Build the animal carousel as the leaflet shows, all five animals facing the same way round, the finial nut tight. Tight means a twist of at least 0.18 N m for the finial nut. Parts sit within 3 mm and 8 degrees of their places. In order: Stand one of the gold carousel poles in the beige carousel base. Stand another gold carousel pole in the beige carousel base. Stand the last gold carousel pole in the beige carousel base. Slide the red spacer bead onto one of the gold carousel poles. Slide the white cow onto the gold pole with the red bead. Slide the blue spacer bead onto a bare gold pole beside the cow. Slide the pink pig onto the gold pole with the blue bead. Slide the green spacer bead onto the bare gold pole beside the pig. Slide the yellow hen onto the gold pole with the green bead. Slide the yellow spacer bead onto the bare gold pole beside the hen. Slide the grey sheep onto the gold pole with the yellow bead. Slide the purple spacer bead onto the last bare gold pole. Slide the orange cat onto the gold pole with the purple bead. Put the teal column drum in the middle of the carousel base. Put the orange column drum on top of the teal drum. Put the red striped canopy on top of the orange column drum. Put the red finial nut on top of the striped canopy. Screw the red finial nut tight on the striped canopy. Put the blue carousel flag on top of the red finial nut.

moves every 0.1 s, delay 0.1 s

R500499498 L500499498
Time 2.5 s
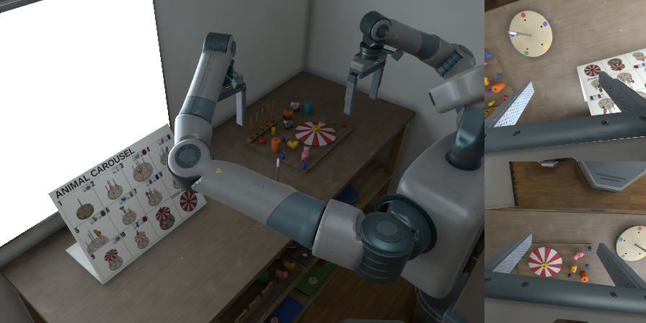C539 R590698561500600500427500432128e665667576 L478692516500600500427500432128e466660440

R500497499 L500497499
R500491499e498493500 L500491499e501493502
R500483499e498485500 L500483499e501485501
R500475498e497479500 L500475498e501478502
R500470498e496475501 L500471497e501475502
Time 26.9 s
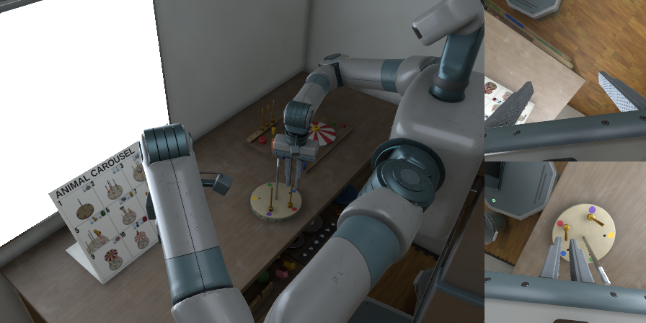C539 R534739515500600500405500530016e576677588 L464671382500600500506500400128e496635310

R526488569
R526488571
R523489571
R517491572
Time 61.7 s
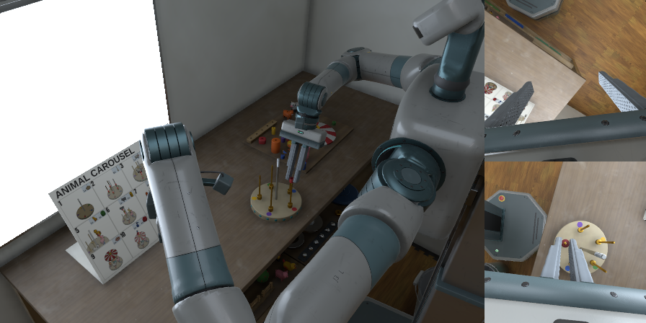C539 R531730506482594471416500554015e592677595 L464670382500600500506500400128e496635310

hold
R502499501
hold
hold
hold
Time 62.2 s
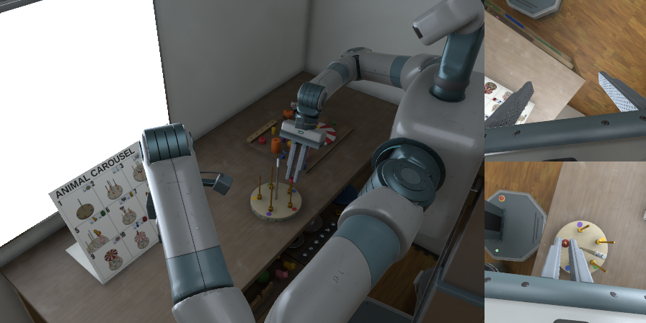C539 R531730506482594471416500554015e592677595 L464670382500600500506500400128e496635310

R501500501
R502501502
R502503503
R503505502
R502506501
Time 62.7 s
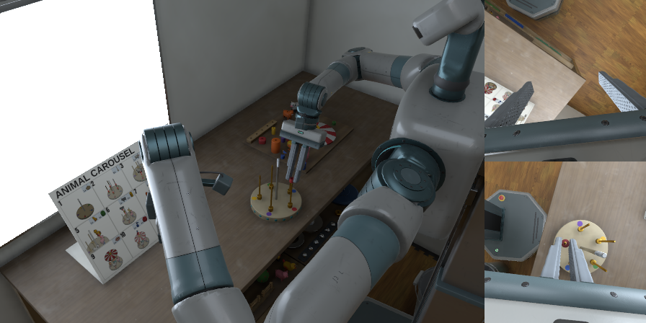C539 R531732507482594471416500554015e593677595 L464670382500600500506500400128e496635310

R502506501
R501505501
R501505501
R501505501
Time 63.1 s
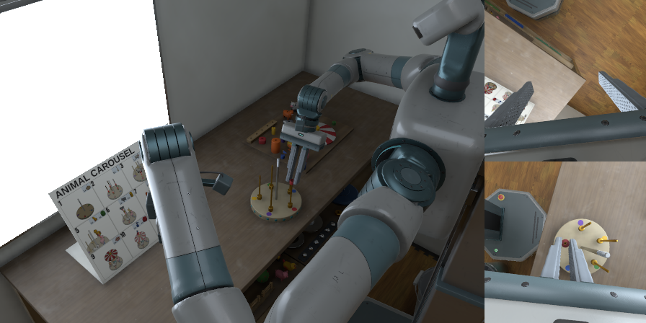C539 R531734507482594471416500554015e594679595 L464670382500600500506500400128e496635310

R501504501
hold
R502500500
hold
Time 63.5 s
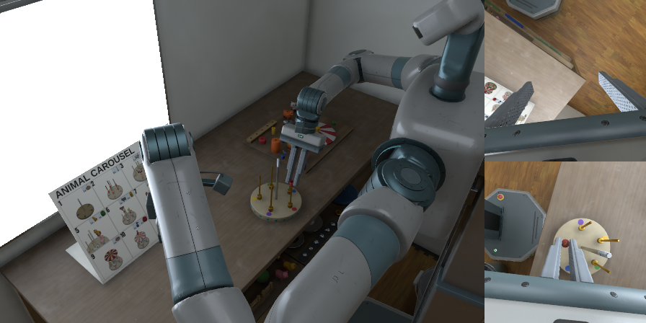C539 R531735507482594471416500554015e594679594 L464670382500600500506500400128e496635310

hold
R501508500
R501518500e503507498
R502528500
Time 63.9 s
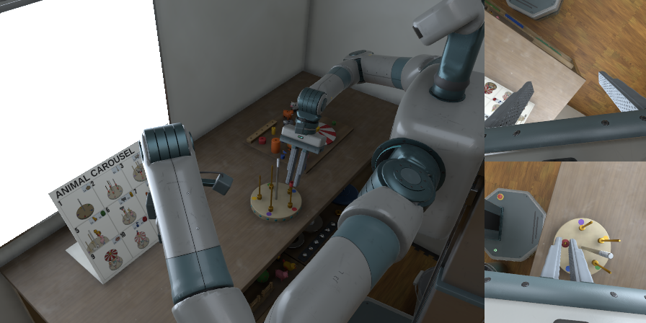C539 R531738507482594471416501554015e595681594 L464670382500600500506500400128e496635310

R501531501
R502534501
R501533501
R501528500
